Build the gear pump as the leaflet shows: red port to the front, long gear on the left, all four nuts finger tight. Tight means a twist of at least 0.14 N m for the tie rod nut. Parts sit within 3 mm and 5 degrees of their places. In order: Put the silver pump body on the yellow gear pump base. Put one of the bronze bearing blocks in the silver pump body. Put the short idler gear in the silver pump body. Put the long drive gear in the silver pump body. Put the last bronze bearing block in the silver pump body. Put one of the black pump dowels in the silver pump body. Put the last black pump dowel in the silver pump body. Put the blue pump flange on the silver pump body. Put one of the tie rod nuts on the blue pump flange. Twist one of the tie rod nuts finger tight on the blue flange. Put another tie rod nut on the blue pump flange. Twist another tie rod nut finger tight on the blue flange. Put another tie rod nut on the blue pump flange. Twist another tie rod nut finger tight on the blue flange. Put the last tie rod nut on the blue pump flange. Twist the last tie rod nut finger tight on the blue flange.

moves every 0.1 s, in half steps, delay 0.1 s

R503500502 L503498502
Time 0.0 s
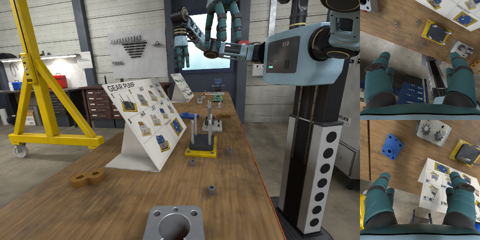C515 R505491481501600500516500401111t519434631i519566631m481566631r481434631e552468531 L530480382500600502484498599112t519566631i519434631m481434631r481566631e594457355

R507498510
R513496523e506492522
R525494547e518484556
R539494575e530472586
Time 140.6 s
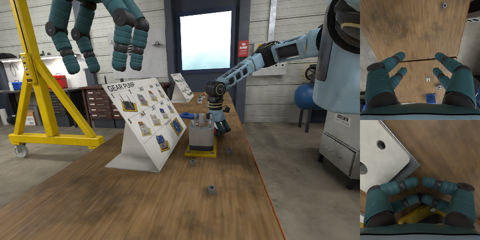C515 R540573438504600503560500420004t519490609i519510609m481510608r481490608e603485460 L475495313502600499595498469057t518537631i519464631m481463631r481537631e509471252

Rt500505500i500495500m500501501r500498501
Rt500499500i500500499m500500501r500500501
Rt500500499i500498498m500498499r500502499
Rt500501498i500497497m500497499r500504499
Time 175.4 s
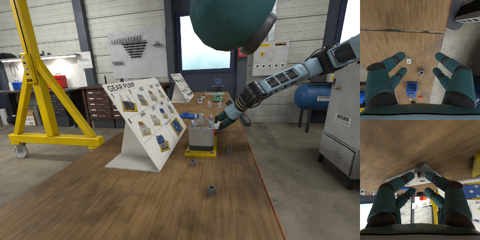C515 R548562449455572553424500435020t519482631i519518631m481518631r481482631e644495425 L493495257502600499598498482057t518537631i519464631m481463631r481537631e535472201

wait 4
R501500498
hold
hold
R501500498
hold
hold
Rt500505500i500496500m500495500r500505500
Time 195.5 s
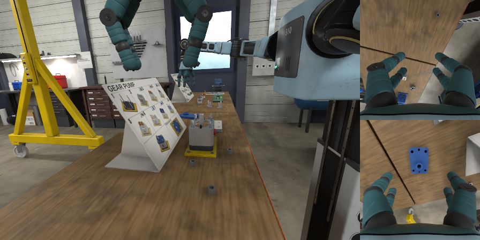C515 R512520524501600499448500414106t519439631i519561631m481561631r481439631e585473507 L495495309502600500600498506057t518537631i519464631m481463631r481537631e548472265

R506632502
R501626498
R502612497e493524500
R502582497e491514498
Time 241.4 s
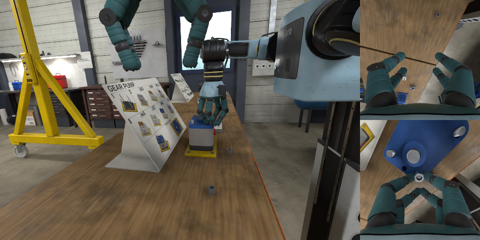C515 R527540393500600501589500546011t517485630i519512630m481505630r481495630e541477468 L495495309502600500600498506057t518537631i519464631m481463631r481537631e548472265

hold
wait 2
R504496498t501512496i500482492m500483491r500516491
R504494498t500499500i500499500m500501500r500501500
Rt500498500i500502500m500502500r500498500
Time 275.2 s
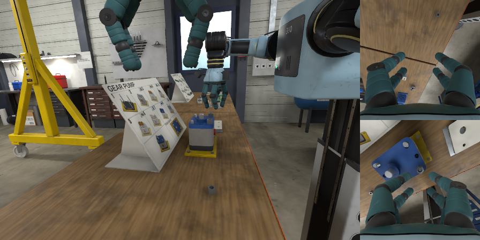C515 R533529416499600501566500575032t519475631i519524631m481523631r481477631e555473489 L495495309502600500600498506057t518537631i519464631m481463631r481537631e549471265

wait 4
R503500502
hold
hold
R505504504500486500500t500502500i500496499m500496499r500503499
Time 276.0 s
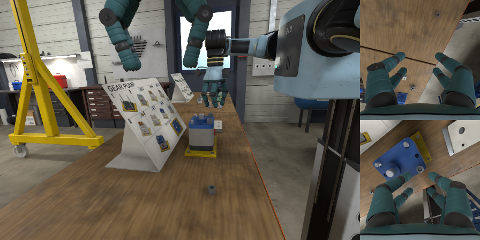C515 R533528416499600501566500575031t519476631i519524631m481523631r481477631e555472489 L495495309502600500600498507057t518537631i519464631m481463631r481537631e549471265

R504508505500468500500t500505499i500490498m500491498r500509498
R505514506500450500500t500502499i500496499m500497499r500503499
R507516508500444500500t500499500i500501500m500502500r500498500e505506506
R508524509500456500500m500505501r500496501e507508510
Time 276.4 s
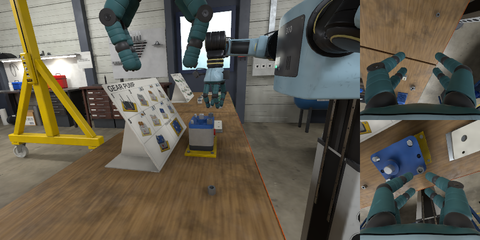C515 R533530416499600501551499586022t519480630i519518630m481518630r481482630e555473489 L495495309502600500600498506057t518537631i519464631m481463631r481537631e549471265

R507528508499474502500i500504501
R506534505
R505536504
R503532502500500500500
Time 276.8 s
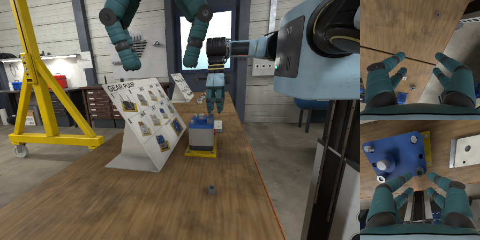C515 R533535417499600501537500593028t519477631i519522631m481522631r481478631e556475490 L495495309502600500600498506057t518537631i519464631m481463631r481537631e549471265

R503528502
hold
R504508501
hold
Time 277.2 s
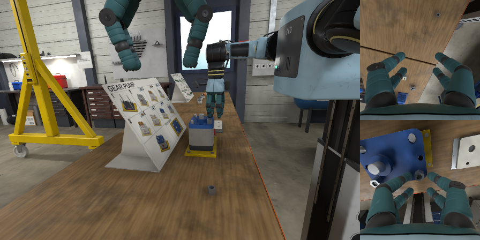C515 R534539417499600501537500593029t519477631i519522631m481522631r481478631e556477490 L495495309502600500600498506057t518537631i519464631m481463631r481537631e549471265

hold
R502500501
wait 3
R502502501t500504500i500495500m500495500r500504500
R500504500
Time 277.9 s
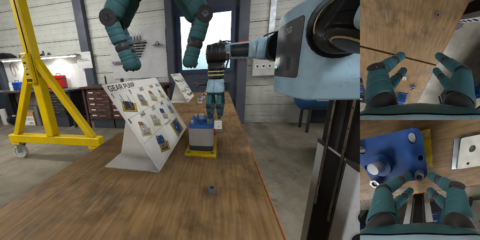C515 R534540417499600501537500593029t519477631i519522631m481522631r481478631e555477490 L495495309502600500600498506057t518537631i519464631m481463631r481537631e549471265

Rt500504500i500495500r500504500
Rt500504500i500495500m500495500r500504500
R502504501t500504500i500495500m500495500r500504500
Ri500495500r500504500
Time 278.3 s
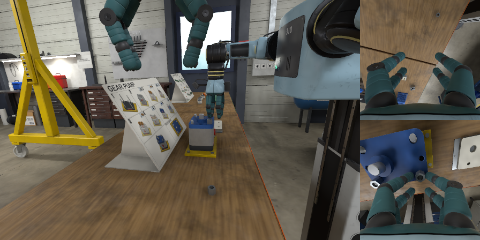C515 R533540417499600501537500593020t519481631i519517631m481517631r481482631e555477490 L495495309502600500600498506057t518537631i519464631m481463631r481537631e549471265

Rt500504500i500500499m500495500r500504500
Ri500500499m500495500r500504500
Rt500504500r500504500
Rt500504500m500495500r500504500
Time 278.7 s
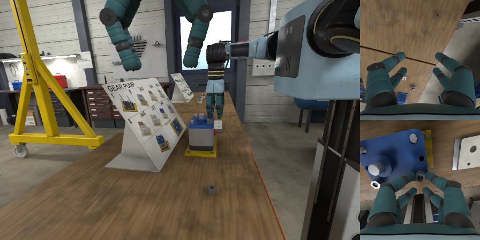C515 R533540417498600501537500593016t519485631i519517631m481512631r481486631e555477490 L495495309502600500600498506057t518537631i519464631m481463631r481537631e548471265

Rm500495500r500504500
Rt500499500i500499500m500495500r500504500
Rm500496500r500501500
R505504504501504498500t500508497i500486495m500489494r500511495
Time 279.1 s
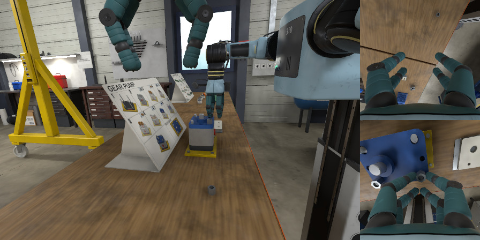C515 R533540416498600500537500593015t519486631i519518631m481507631r481491631e555477490 L495495309502600500600498507057t518537631i519464631m481463631r481537631e548471265

R502502501501514498500t500517492i500474487m500477485r500523486
R501502498501524498500t500524488i500466480m500470477r500532478
R501502496498532499500r500530479
R501502496498536499500t500522489m500472479
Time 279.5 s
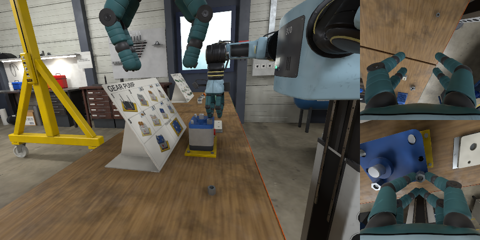C515 R533540417499600501543499590012t518487630i519516631m481503629r481493630e555477490 L495495309502600500600498506057t518537631i519464631m481463631r481537631e548471265

R501502496498538499500i500465479
R500502497500540500500
R498502499499540502500
R498502499499538502500
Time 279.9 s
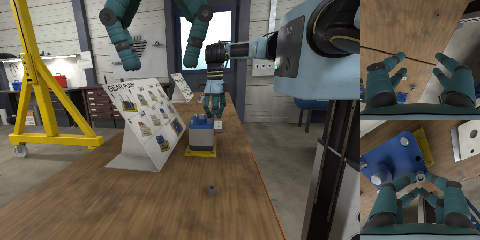C515 R533540416499600501560499580012t517488630i519517631m481503629r481493629e554478489 L495495309502600500600498506057t518537631i519464631m481463631r481537631e549471265

R500500500497528500500
hold
R500500503
hold
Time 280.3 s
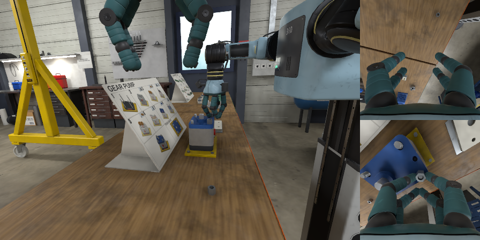C515 R532540415499600501572500569012t517488630i519516631m481503629r481493629e554478488 L495495309502600500600498506057t518537631i519464631m481463631r481537631e548471265

R500502503500502500500
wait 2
R502500504t501511495i499481491m500485491r500516491
Rt500499500i500499500m500501500r500501500
Rt500498500i500502500m500502500r500498500
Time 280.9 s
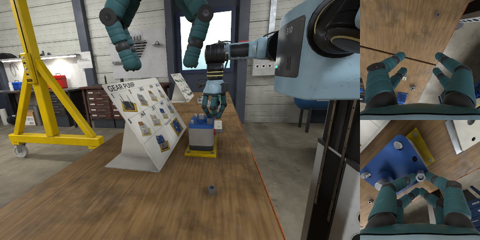C515 R532540415499600501573500569012t517488630i519516631m481503629r481493630e554478488 L495495309502600500600498506057t518537631i519464631m481463631r481537631e548471265

R502498504t500496500i500504500m500504500r500496500
R500490503t501490500i500510499m500515500r500487500
R500478503t501488501i500509500m500516501r500487501
R502458501t502491501i500504500m500514501r500488501e503474502
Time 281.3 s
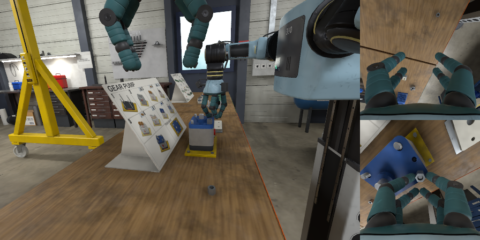C515 R532540416499600501573500568021t517483630i519520631m481508630r481489630e554478488 L495495309502600500600498506057t518537631i519464631m481463631r481537631e548471265

R501442498t501498501m500508501
R503444500i500498500
R503454500t500502500m500502500
R503474502
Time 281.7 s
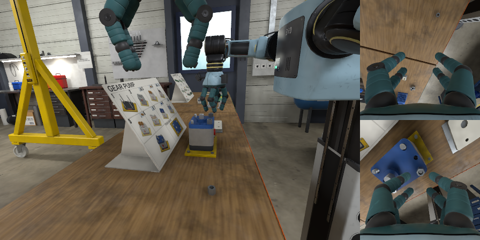C515 R532532415499600501573500568033t518475631i519525631m481522631r481478631e554473488 L495495309502600500600498506057t518537631i519464631m481463631r481537631e548472265

Rm500501500
hold
hold
hold
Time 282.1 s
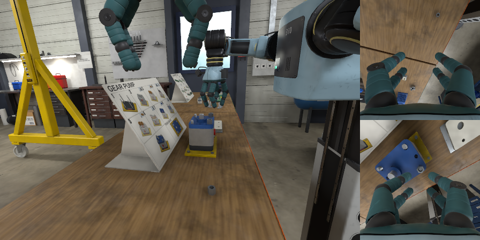C515 R532528415499600501573500568031t518476631i519524631m481523631r481477631e555472489 L495495309502600500600498506057t518537631i519464631m481463631r481537631e548472265

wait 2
R503504502500484500500t500502499i500496499m500497499r500503499
R506506505500468500500t500505499i500491498m500491498r500508498
R508512506500448500500t500502500i500497500m500497500r500503500
R510516507500438500500t500505499i500493498m500492498r500507498
R510524507500450500500t500498501i500504501m500505501r500496501
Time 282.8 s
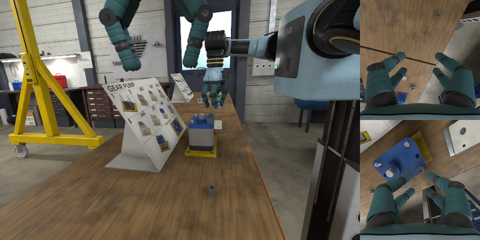C515 R532529416499600501562500578023t518479630i519518630m481518630r481482630e555473489 L495495309502600500600498506057t518537631i519464631m481463631r481537631e548472265

R510530507500468500500
R506532505
R503532502m500503501
R503530502
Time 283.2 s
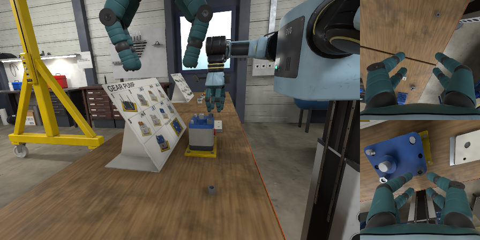C515 R533534417499600501542499591027t518478631i519521631m481521631r481479630e555476490 L495495309502600500600498506057t518537631i519464631m481463631r481537631e548472265

R504528501
R504518501
hold
hold
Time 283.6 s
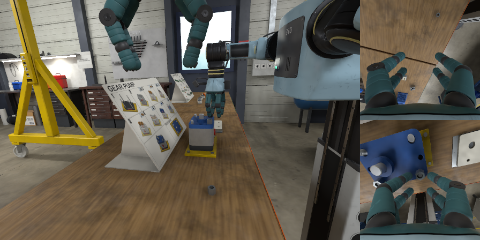C515 R534539416499600501542499591028t518478631i519522631m481523631r481478631e555478490 L495495309502600500600498506057t518537631i519464631m481463631r481537631e548472265

hold
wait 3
R502504501t500505500i500496500m500495500r500504500
R502508501
Rt500505500i500495500m500495500
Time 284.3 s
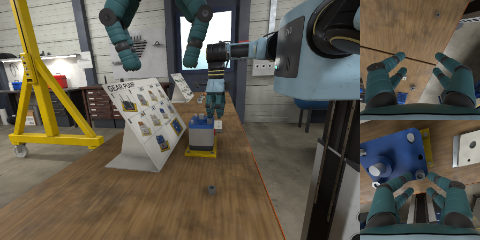C515 R534539416499600501542500591025t518480631i519521631m481521631r481479631e555478490 L495495309502600500600498506057t518537631i519464631m481463631r481537631e548472265

R502504501t500505500i500496500m500495500r500504500
Rt500505500i500496500m500495500r500504500
Ri500495500m500495500
Rt500505500m500495500r500504500
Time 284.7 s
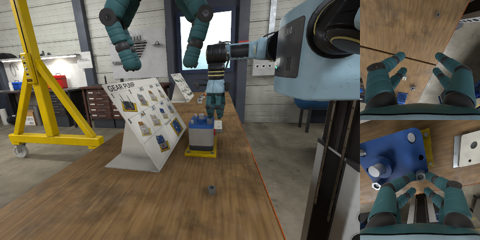C515 R533540416499600501542500591015t518486631i519517631m481515631r481484631e555479490 L495495309502600500600498506057t518537631i519464631m481463631r481537631e548472265

Rt500499500i500501500m500495500r500504500
Ri500501500m500495500
Rm500495500r500504501
Rm500495500r500504501
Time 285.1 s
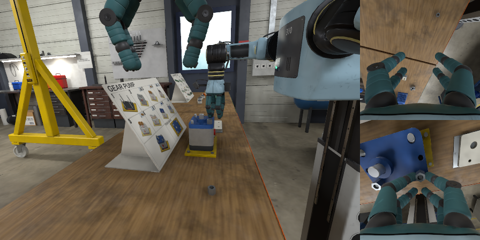C515 R533540416499600501542500591013t518487630i519516631m481510631r481488631e555479490 L495495309502600500600498506057t518537631i519464631m481463631r481537631e548472265

Rm500495500r500504500
Rr500505500
R502500501500502500500i500498499m500498499r500502499
R502500501500514500500t500509497i500484494m500486493r500514493
